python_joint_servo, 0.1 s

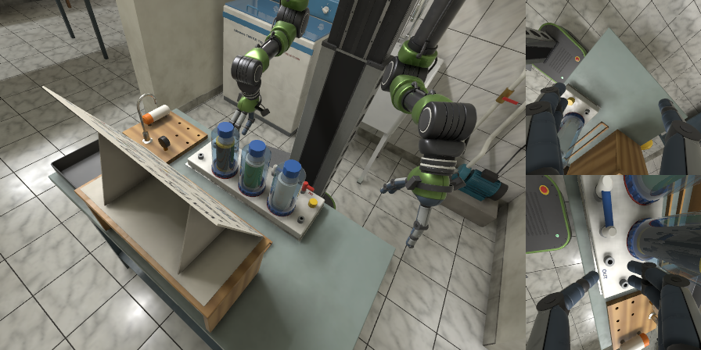R joints -11 -21 109 3 -107 10, 331 -173 123, 35 1 -93, 93 3 35, 40, tips 0 -29 146, 12 28 147, -12 28 146. L joints 24 -13 122 -10 -71 -164, 400 382 252, 0 0 -100, 77 64 0, 126, tips 0 75 145, 12 -73 147, -12 -73 147. Torso joints 828. Base. Camera 907 275 750, -57 -32 -76, -60 79 12
right.servo_j([-0.194, -0.366, 1.901, 0.058, -1.865, 0.170])
right.gripper.move(0.040)
right.move_thumb(0.000, -0.029, 0.146)
right.move_index(0.012, 0.028, 0.147)
right.move_middle(-0.012, 0.028, 0.146)
left.servo_j([0.417, -0.222, 2.137, -0.182, -1.241, -2.869])
left.gripper.move(0.126)
left.move_thumb(0.000, 0.075, 0.145)
left.move_index(0.012, -0.073, 0.147)
left.move_middle(-0.012, -0.073, 0.147)
torso.move(0.828)
base.move(0.000, 0.000, 0.000)

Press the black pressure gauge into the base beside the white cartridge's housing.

right.servo_j([0.018, -0.290, 1.837, -0.037, -1.887, -0.043])
right.gripper.move(0.041)
right.move_thumb(0.000, -0.028, 0.146)
left.servo_j([0.416, -0.221, 2.136, -0.183, -1.242, -2.868])
left.move_thumb(0.000, 0.074, 0.145)
